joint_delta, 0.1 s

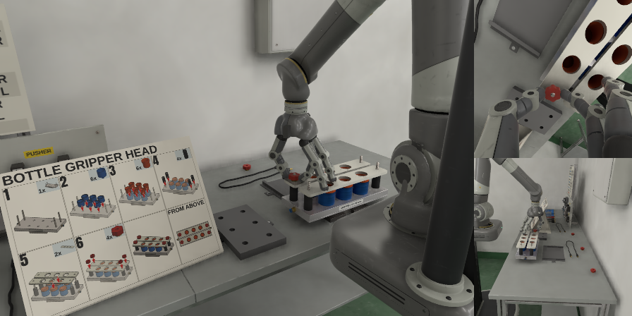R joints 18 1 22 132 -15 55 143, 422 22 129, 0 0 -100, -89 -45 0, 25, tips 0 -26 176, 30 98 175, 0 23 178, -30 96 176. Torso joints 750. Base. Camera -267 625 524, 80 -48 -36, -53 -85 -4

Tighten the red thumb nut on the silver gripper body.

R500499500500501501496496t500500500i500500500m500499500r500500500 B500500500
